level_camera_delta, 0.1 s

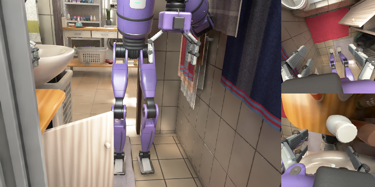R -488 198 836, 0 100 0, -99 0 -11, 128. L 109 136 736, 0 100 0, -99 0 -11, 128. Camera 1026, 1 33 95, 100 -4 0

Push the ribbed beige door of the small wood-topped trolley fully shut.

L500500500500500500460
